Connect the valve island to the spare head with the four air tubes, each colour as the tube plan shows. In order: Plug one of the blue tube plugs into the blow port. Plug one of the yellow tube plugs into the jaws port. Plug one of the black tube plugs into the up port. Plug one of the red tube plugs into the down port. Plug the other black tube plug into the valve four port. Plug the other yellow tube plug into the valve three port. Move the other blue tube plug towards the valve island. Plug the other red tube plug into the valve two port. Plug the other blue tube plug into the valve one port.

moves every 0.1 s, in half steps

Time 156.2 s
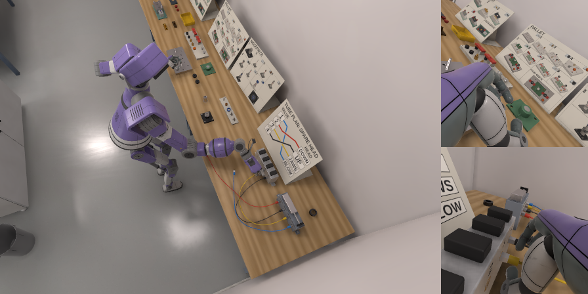C563 R567866395546588490535472411016t517525607i517569608m507543571r490540563e461841419 L439843582590544491490502401016t517475606i517431608m506457574r490460566e321816545

R446464495505478504500t500501500r500500503
R433482489510460508500m500500503r500500502
R432492488511450509500
R432496488511446509500m500500501
R433498489512444511500
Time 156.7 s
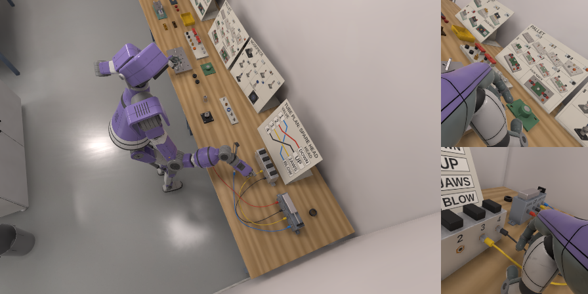C563 R549862393538591514569482429015t517525607i517568608m506543574r490540566e443847403 L439843582590544491490502401016t517475606i517431608m506457574r490460566e321816545

R433500489512444511500
R435500488511446509500
R437500489512446511500
R436504490512446511500
R436512490511450509500
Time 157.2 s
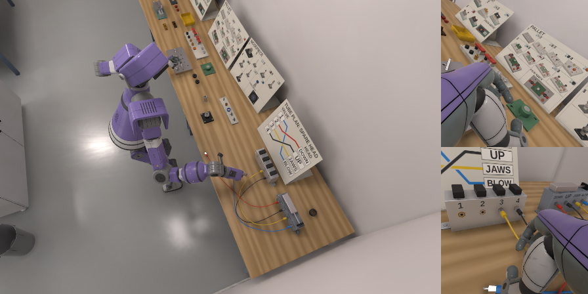C563 R530863392516592537595495470015t517526607i517568608m506543574r490540566e427839380 L439843582590544491490502401016t517475606i517431608m506457574r490460566e321816545

R441528491510460508500
R451538492509470506500
R471530496507484503500
R491510497503494501500
hold
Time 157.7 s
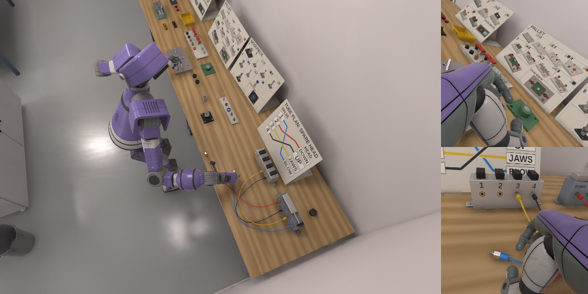C563 R521869390506590544599499489015t517526607i517568608m506543574r490540566e421836375 L439843582590544491490502401016t517475606i517431608m506457574r490460566e321816545

hold
R520520508499496503500
R537536519499492503500
R535540520500492500500
R524538518t500503500i500497500
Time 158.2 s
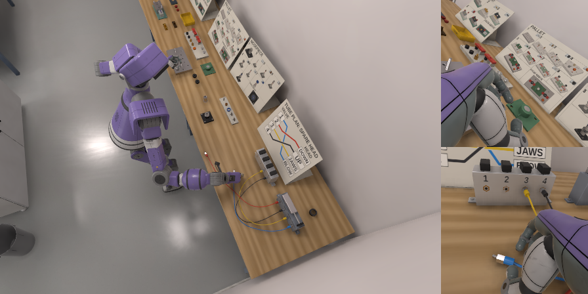C563 R527876394502590544600501494015t517526607i517568608m506543574r490540566e427836376 L439843582590544491490502401016t517475606i517431608m506457574r490460566e321816545

R511534517500498500500t500505500i500495500
R504528514
R500516507i501495500
R499506503i501495500
Rt500501500i501495500
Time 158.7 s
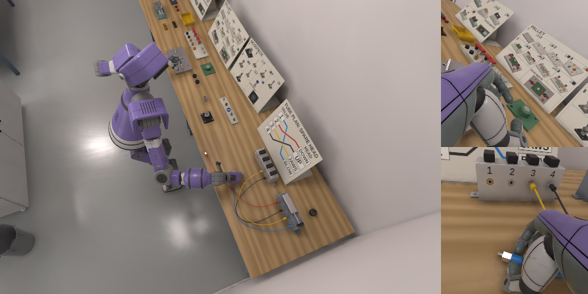C563 R528880396502590544600500494007t518531606i518561608m506543574r490540566e429838379 L439843582590544491490502401016t517475606i517431608m506457574r490460566e321816545

Rt500502500i500495500
Rt500503500i500495500
Rt500504500i500495500
Rt500502500i501495500
Rt500502498i501497498m500500499
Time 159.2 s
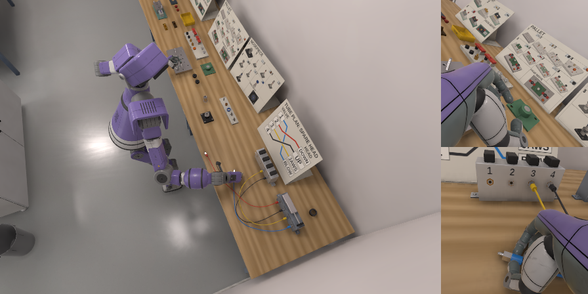C563 R528880396502590544600500494002t518533607i519556608m506543574r490540566e429838379 L439843582590544491490502401016t517475606i517431608m506457574r490460566e321816545

Rt500506497i501494496m500500497r500500497
Rt501510495i502491494
Rm500500497r500500497
Rt501510495i502490495m500500497r500500497
Rm500500497
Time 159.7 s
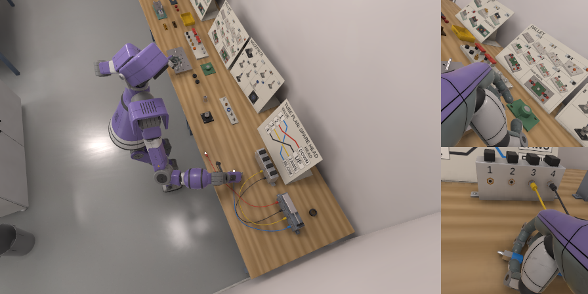C563 R528881396502590544600501494000t518534605i521556607m506543570r490540562e429838379 L439843582590544491490502401016t517475606i517431608m506457574r490460566e321816545

R500498500m500500497r500500497
R499472503
R502442506t501508496i499491495m500500497r500501497
R503426508t501505498i498494497m500500497
R503424512t501506497r500501498
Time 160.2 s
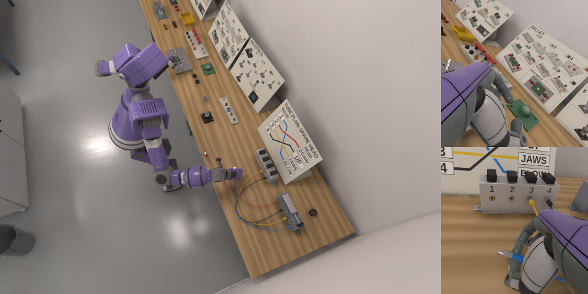C563 R529868398502590544600501494001t518534606i519556608m506543565r490541558e429836376 L439843582590544491490502401016t517475606i517431608m506457574r490460566e321816545

R504428521500506500500t501507496i500492496m500501498r500501498
R507438536498512501500t501509495i501491495m500501498
R510468555497522502500t501510495i502490495r500501499
R512496569496528501500i502490494m500501499r500501499
R512522564497526499500
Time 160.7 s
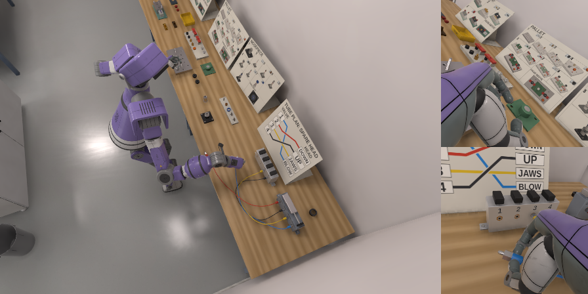C563 R531859411509591540597501477001t518534606i519556607m506545563r490543556e433837379 L439843582590544491490502401016t517475606i517431608m506457574r490460566e321816545

R510540551497522499500
R505556530498514501500
R502564513t501507497i501493497
R499562503t501504498i501496498
R497554499
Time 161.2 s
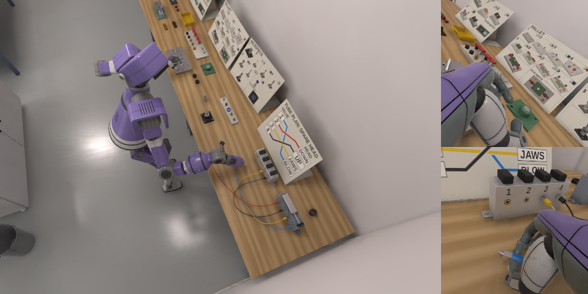C563 R532874416512591539595501469002t518534606i519556608m506545563r490543555e431843388 L439843582590544491490502401016t517475606i517431608m506457574r490460566e321816545

R499544498
R500534500
R500520500
hold
hold
hold
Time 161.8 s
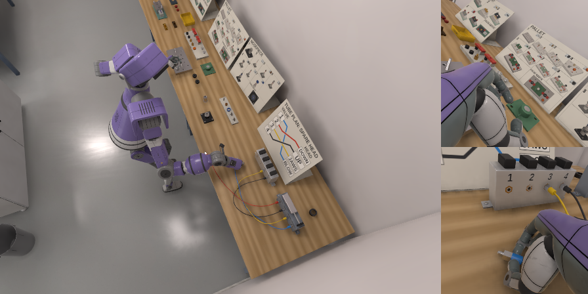C563 R532880416512592539595501469002t518534606i519557608m506545563r490543555e430845389 L439843582590544491490502401016t517475606i517431608m506457574r490460566e321816545

Rt500502499i500497499
Rt500499500i500499500
Ri500501500
Rt500498500i500502500
Rt500498500i500503500
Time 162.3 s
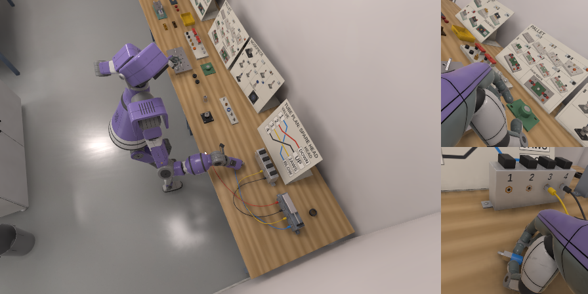C563 R532880416512592539595501469005t518532606i519558608m506545563r490543555e430845389 L439843582590544491490502401016t517475606i517431608m506457574r490460566e321816545

Rt500497500i500503500
Rt500492501i499510499m500499504r500499504
Rt499494500m500500506r500499505
Rm500500506r500499506
Ri499502500m500500506r500499506
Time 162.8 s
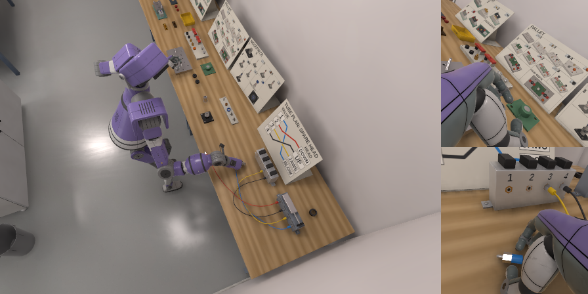C563 R532880416512592539595501469017t518525607i518568607m506545569r490542561e430845389 L439843582590544491490502401016t517475606i517431608m506457574r490460566e321816545

Rm500499505r500499505
Rm500499504r500499504
hold
Rm500500501
Rm500500501
hold
R496488493
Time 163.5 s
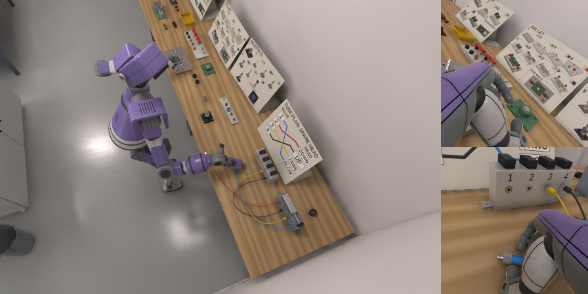C563 R532880416512592539595501469016t517525606i517569607m506544574r490541566e430845389 L439843582590544491490502401016t517475606i517431608m506457574r490460566e321816545

R486466483
R466454482500490500500
R438458490502472499500
R417470502503458501500
R408476510503452501500
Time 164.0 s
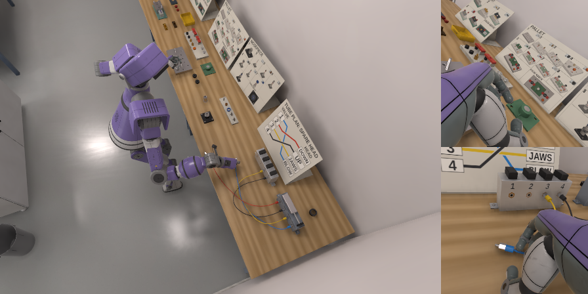C563 R522872413507591540598501481016t517525606i517569607m506544574r490541566e421839378 L439843582590544491490502401016t517475606i517431608m506457574r490460566e321816545

R406480514503450501500
R403482514503448501500
R408486513504450502500e452458464
R406488514506450501500e455464475
R417500512503458501500
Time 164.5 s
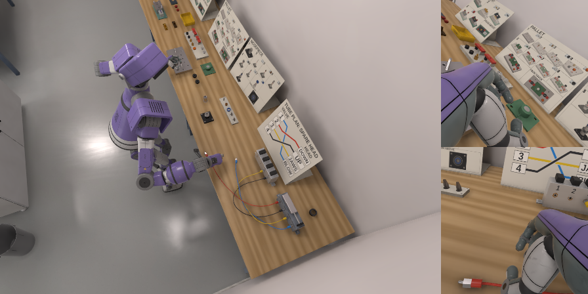C563 R496867417488591541596501527016t517525606i517569607m506544574r490541566e407827367 L439843582590544491490502401016t517475606i517431608m506457574r490460566e321816545

R427516510503468501500
R452518508503480501500
R478510503
R496502501
hold
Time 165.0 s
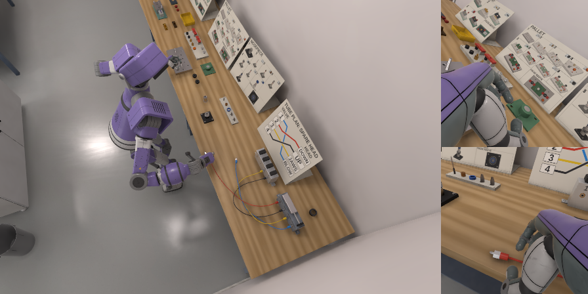C563 R482869419480590539589500546016t517525606i517569607m506544574r490541566e400825366 L439843582590544491490502401016t517475606i517431608m506457574r490460566e321816545

hold
R509518518498496501500
R519536536498492501500
R519540536500492500500
R509538528500494500500t500503500i500497500
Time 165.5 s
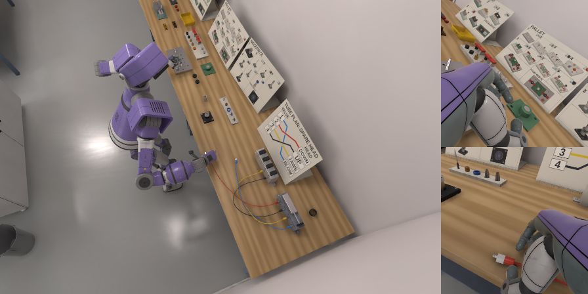C563 R485876425477590537586501550016t517525606i517569607m506544574r490541566e406828367 L439843582590544491490502401016t517475606i517431608m506457574r490460566e321816545

R499534520t500505500i500495500
R496528512
R497516507502500499500i501495500
Rt500502500i501495500
hold
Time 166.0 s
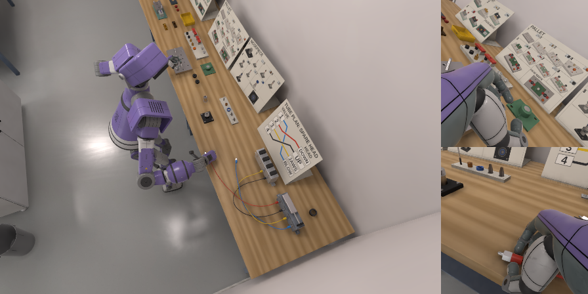C563 R485880427477590538586500551007t518530606i518561608m506544574r490541566e407830369 L439843582590544491490502401016t517475606i517431608m506457574r490460566e321816545

Rt499502500i500495500
Rt499503500i500495500
Rt499503500
Rt500504500i501495500
Rt500501499i500499499
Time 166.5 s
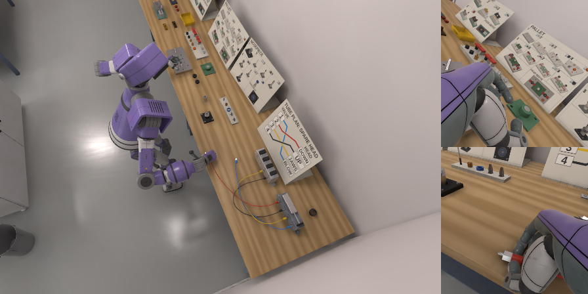C563 R485880427477590538586500551002t518533606i519557608m506544574r490541566e407830369 L439843582590544491490502401016t517475606i517431608m506457574r490460566e321816545

Rt500505498i501495497m500500498r500500498
Rt501509496i502492495m500500497r500500497
Rt501510496i502491495m500500497
Rt501510496i502490495m500500497r500500497
Ri501489495m500500497r500500497
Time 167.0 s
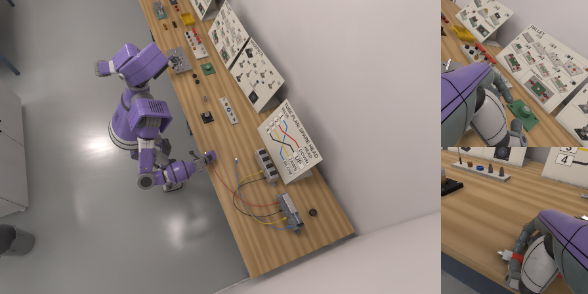C563 R485880427477590538586500551001t518534606i521557607m506544570r490541562e407830369 L439843582590544491490502401016t517475606i517431608m506457574r490460566e321816545

R502498499500502500500m500500497
R509478496499510498500t501510495m500500497r500500497
R519454492498518497500t501509496i500491495m500500497
R527442487498526497500t501505497i499494496m500500497r500501497
R537444483497532495500i499495497m500500497
